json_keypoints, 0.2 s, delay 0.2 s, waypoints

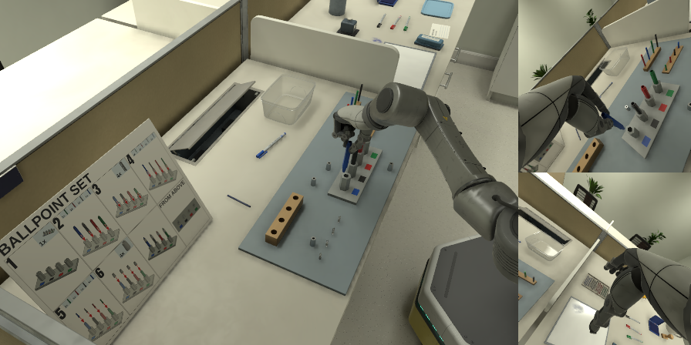R 604 -318 417, 0 0 -100, 100 0 0, 104, tips 9 -10 133, 25 112 135, 7 113 135, -11 113 131. L 578 287 171, 6 -3 -100, -87 49 -7, 1, tips 16 -38 134, 17 -60 135, 7 -49 68, -11 -47 60. Base. Camera 394 1125 865, 33 -65 -69, -89 -46 1
{"right": {"points": [604.7, -318.4, 537.4, 542.5, -318.4, 417.6, 666.2, -318.3, 417.3], "thumb": [8.8, -9.9, 133.1], "index": [24.9, 112.2, 134.9], "middle": [6.5, 112.7, 135.3], "ring": [-11.4, 113.1, 131.4]}, "left": {"points": [570.2, 290.9, 290.8, 568.9, 292.5, 170.4, 586.8, 282.5, 171.8], "thumb": [16.5, -37.7, 133.5], "index": [17.4, -60.3, 134.9], "middle": [7.1, -48.7, 67.7], "ring": [-10.6, -46.8, 60.3]}, "base": [0.0, 0.0, 0.000]}

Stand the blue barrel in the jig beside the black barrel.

{"right": {"points": [604.7, -317.9, 537.5, 542.7, -317.9, 417.6, 666.4, -317.8, 417.4]}, "left": {"points": [566.0, 284.5, 277.9, 564.4, 285.4, 157.5, 582.0, 275.5, 158.9], "thumb": [17.4, -53.3, 128.6], "index": [20.0, -45.8, 129.1], "middle": [7.0, -47.6, 68.9], "ring": [-10.6, -46.2, 60.4]}, "base": [0.1, 0.0, -0.001]}
